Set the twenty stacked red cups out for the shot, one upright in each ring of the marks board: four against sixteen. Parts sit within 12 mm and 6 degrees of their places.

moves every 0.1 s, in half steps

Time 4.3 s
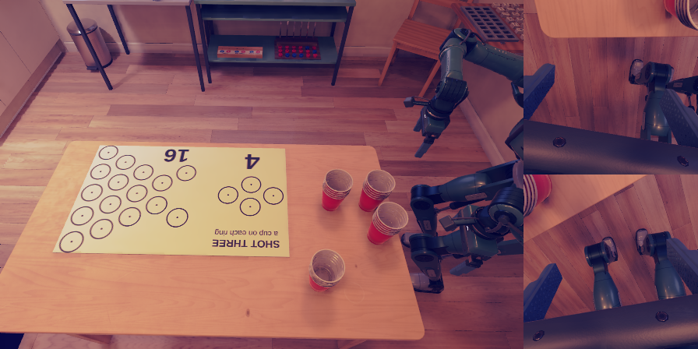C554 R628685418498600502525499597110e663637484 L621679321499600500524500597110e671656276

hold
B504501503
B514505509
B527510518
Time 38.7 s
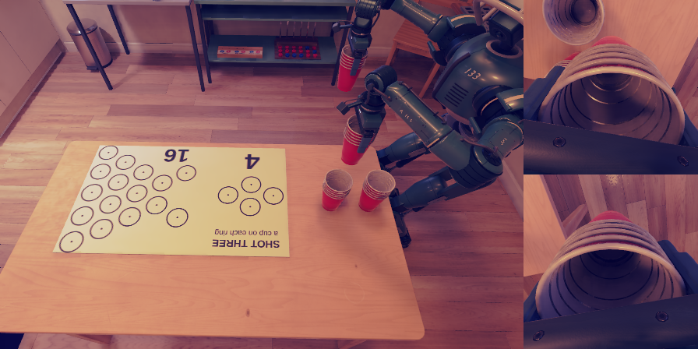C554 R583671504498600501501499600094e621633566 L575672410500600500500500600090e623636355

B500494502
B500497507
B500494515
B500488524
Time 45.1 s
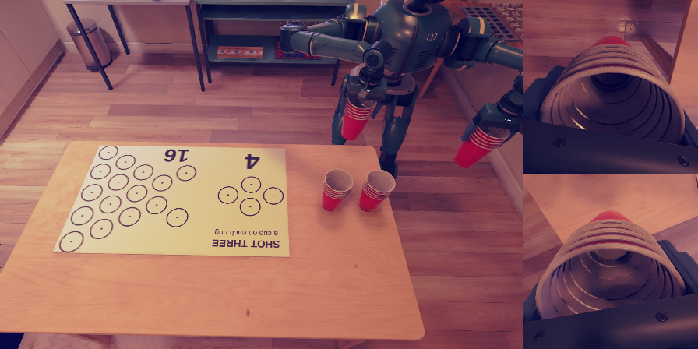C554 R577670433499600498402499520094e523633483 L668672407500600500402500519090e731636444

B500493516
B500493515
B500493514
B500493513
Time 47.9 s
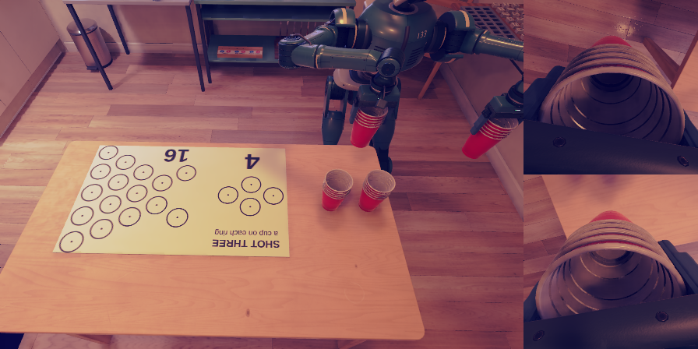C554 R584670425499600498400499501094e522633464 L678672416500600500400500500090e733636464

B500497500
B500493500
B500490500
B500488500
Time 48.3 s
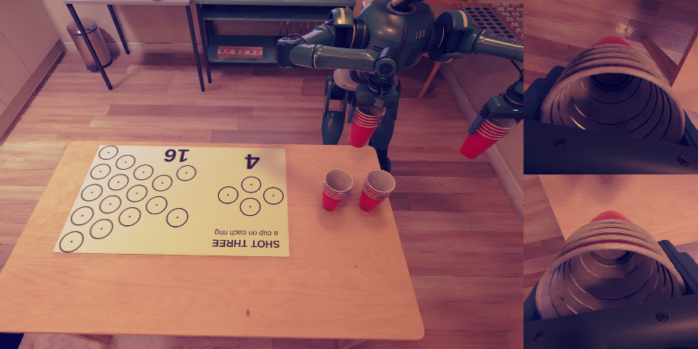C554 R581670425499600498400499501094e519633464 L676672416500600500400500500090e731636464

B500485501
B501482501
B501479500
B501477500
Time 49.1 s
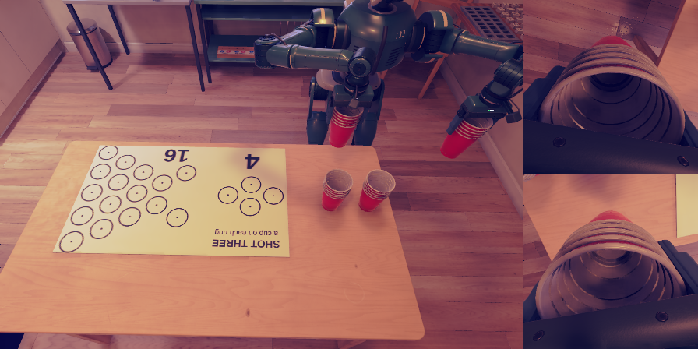C554 R563670425499600498400499501094e501633463 L658672416500600500400500500090e712636464

B502467500
B502466500
B501464500
B501463501
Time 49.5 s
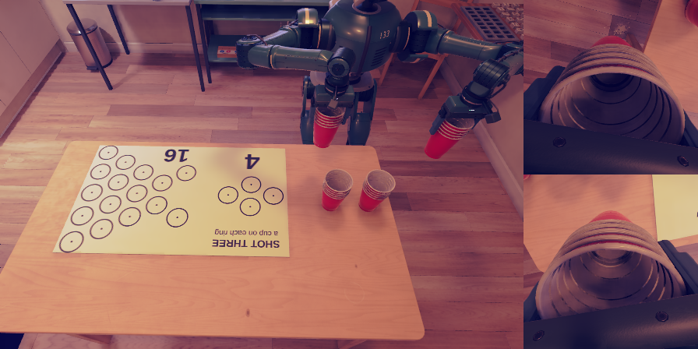C554 R549670424499600498400499501094e487633463 L643672416500600500400500500090e698636464

B502461501
B502461501
B502460500
B501459500
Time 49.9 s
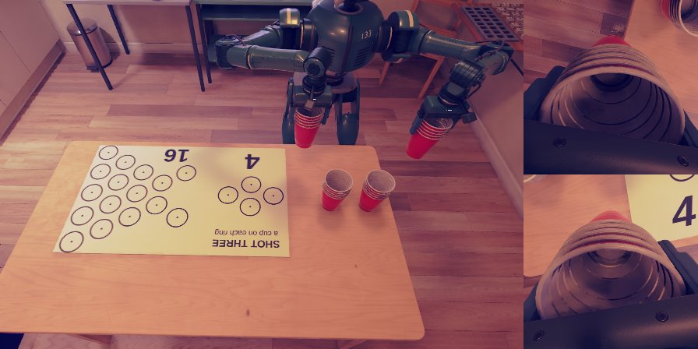C554 R533670424499600498400499500094e470633462 L627672416500600500400500500090e682636464

B501459501
B502459501
B502459501
B502459501
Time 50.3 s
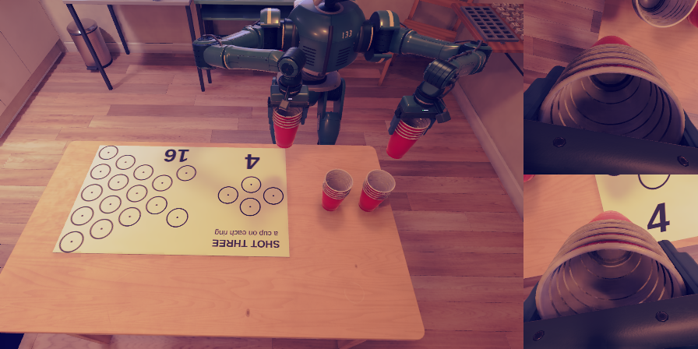C554 R515670423499600498400499500094e453633462 L610672415500600500400500499090e664636464

B501460501
B501460500
B502461500
B502462501
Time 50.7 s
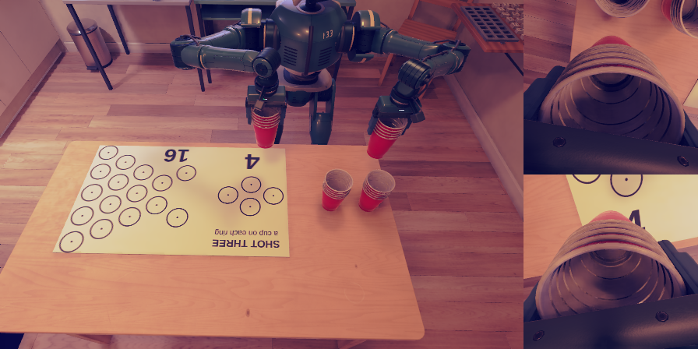C554 R498670423499600498400499500094e436633461 L593672415500600500400500499090e647636464

B502464501
B501465501
B501466500
B501468500
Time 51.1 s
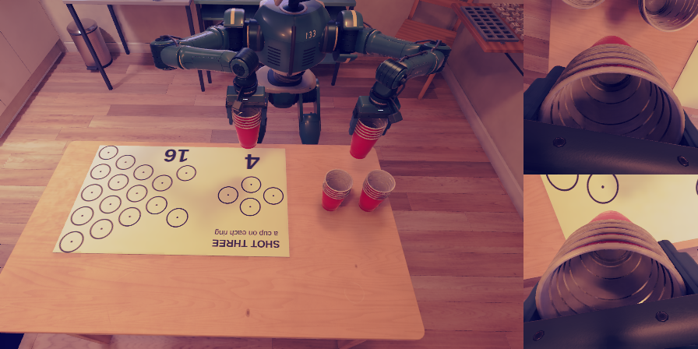C554 R484670422499600498400499500094e421633460 L578672415500600500400500499090e633636463

B501470500
B501472501
B501474501
B501476500
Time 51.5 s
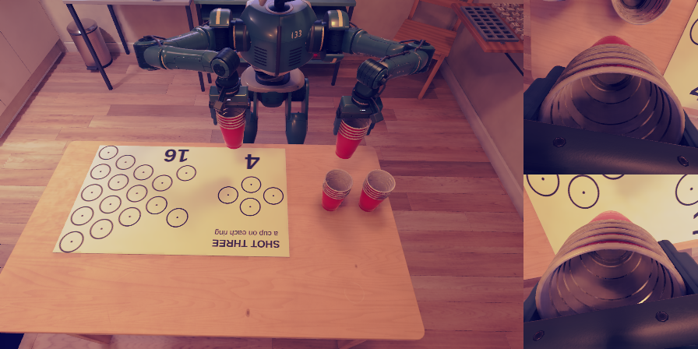C554 R472670422499600498400499500094e409633460 L566672415500600500400500499090e621636463

B501479500
B501481500
B501484501
B501486501
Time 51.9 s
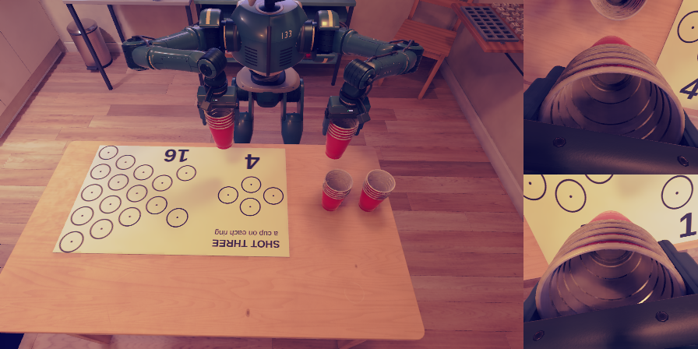C554 R463670422499600498400499500094e401633460 L558672414500600500400500499090e612636463

B500489500
B500492500
B500495500
hold
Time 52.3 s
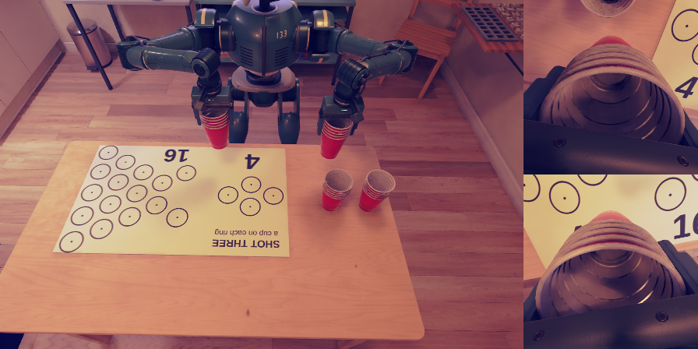C554 R460670422499600498400499500094e397633459 L555671415500600500400500499090e609636463

hold
hold
hold
B500499500
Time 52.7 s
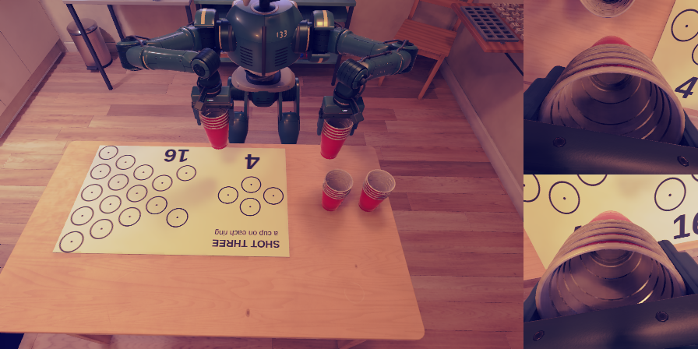C554 R460670422499600498400499500094e397633459 L555672414500600500400500499090e609636463

hold
B501498500
B501497500
B501496500
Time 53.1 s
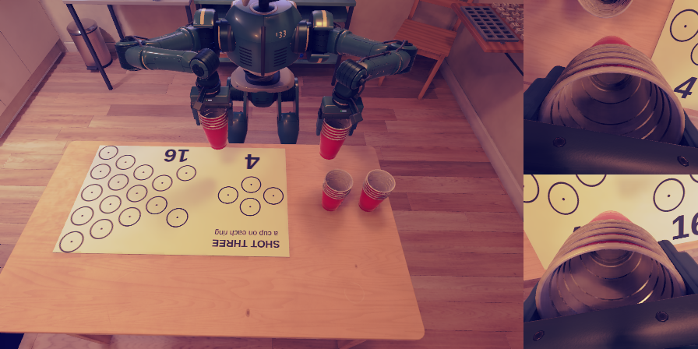C554 R459670421499600498400499500094e396633459 L554672414500600500400500499090e608636463

B501495500
B501495500
B501494500
B502494500
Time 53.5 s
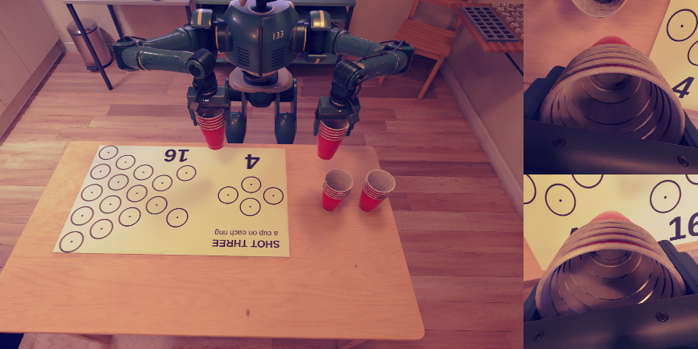C554 R457670421499600498400499500094e394633459 L551672414500600500400500499090e606636462

B502493500
B502492500
B502492500
B502491500
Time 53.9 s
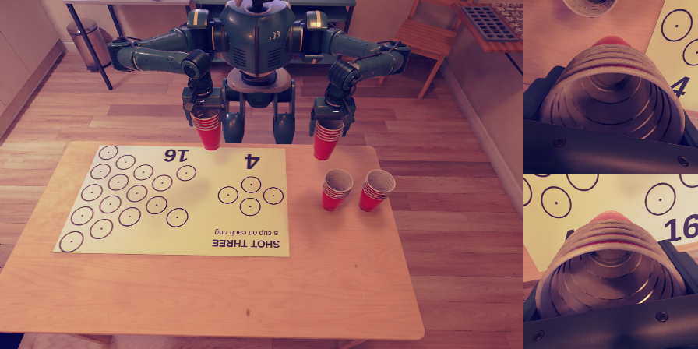C554 R453670420499600498400499500094e391633458 L548672413500600500400500499090e603636462

B502491500
B503490500
B503490500
B503490500
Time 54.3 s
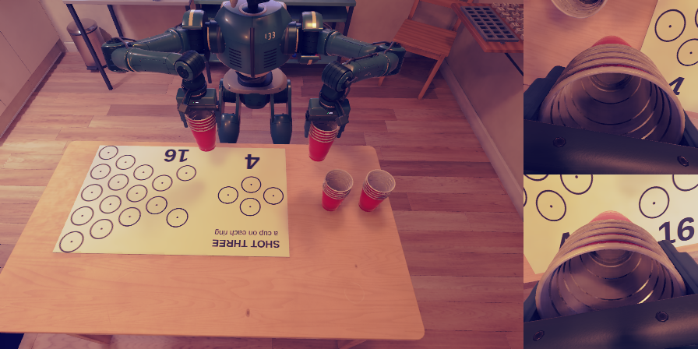C554 R449670419499600498400499500094e387633457 L544672412500600500400500499090e599636460

B502490500
B502490500
B503489500
B503489500
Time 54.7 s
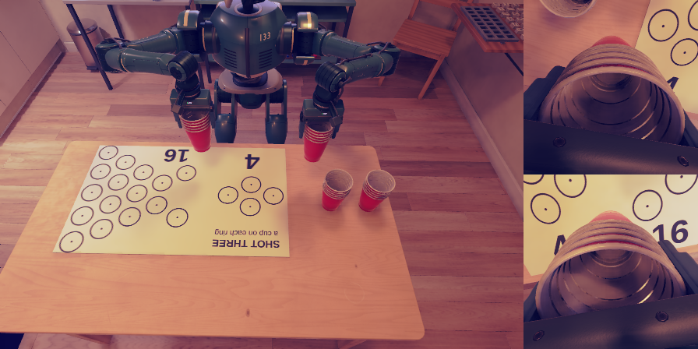C554 R445670418499600498400499500094e383633456 L539672411500600500400500499090e594636459

B503489500
B503489500
B503489500
B503489500
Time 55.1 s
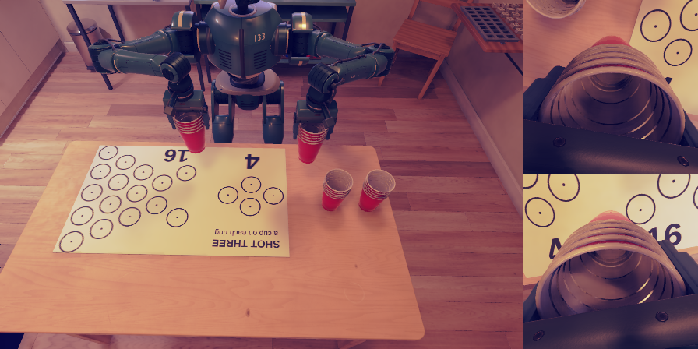C554 R440670417499600498400499500094e378633455 L535672409500600500400500499090e589636458

B502490500
B502490500
B502490500
B503490500
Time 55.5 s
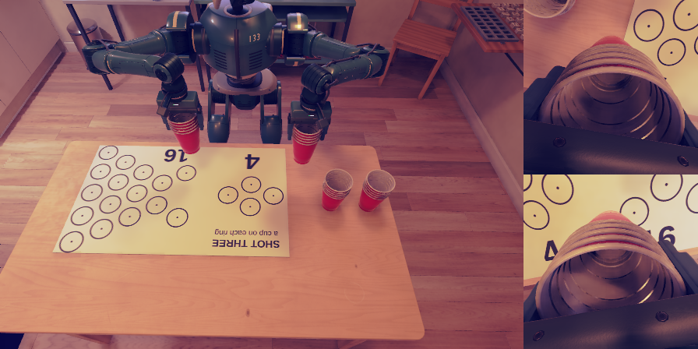C554 R436670416499600498400499500094e374633454 L530672409500600500400500499090e585636457

B503491500
B502492500
B502492501
B502492501
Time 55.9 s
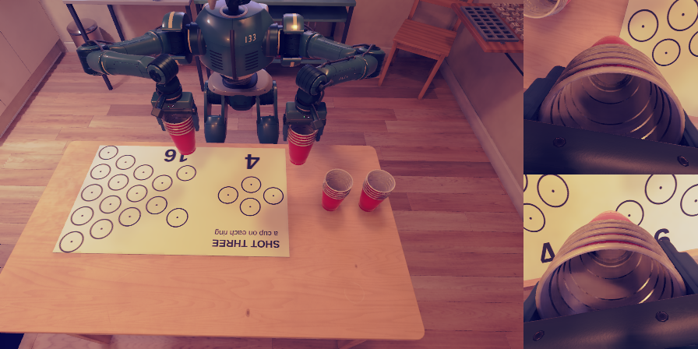C554 R432670415499600498400499499094e370633453 L527672408500600500400500499090e582636456

B502493500
B502494499
B501495500
B501495500
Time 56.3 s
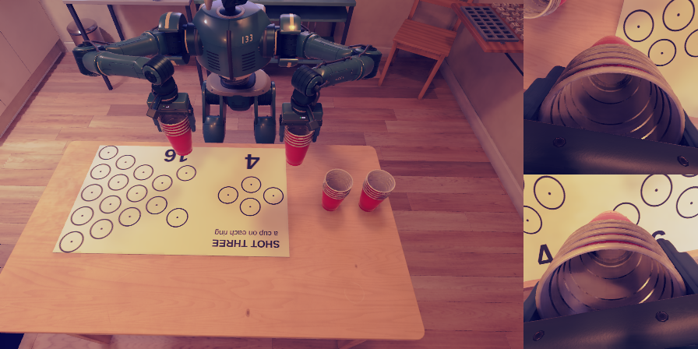C554 R430670414499600498400499499094e367633452 L524672407500600500400500499090e579636456

B501495500
B501496500
B501497500
hold
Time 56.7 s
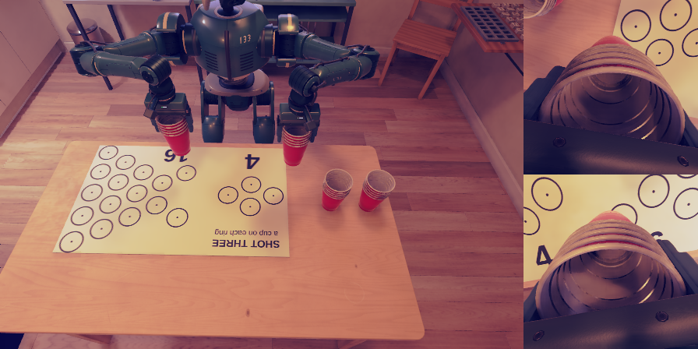C554 R428670414499600498400499499094e366633452 L523672407500600500400500499090e577636455

B500499500
hold
hold
B501499500
B501498500
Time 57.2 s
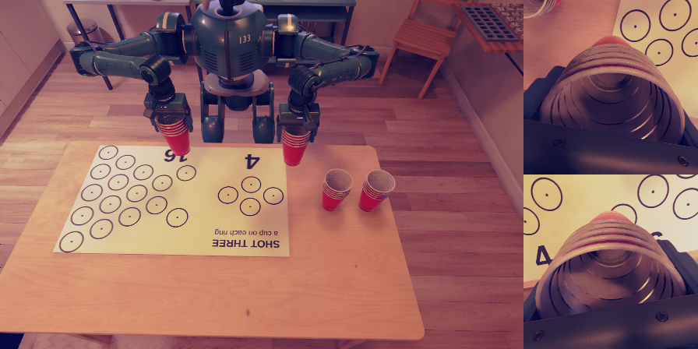C554 R428670414499600498400499499094e365633452 L523672407500600500400500499090e577636455

B501497500
B501496500
B501496500
B501495500
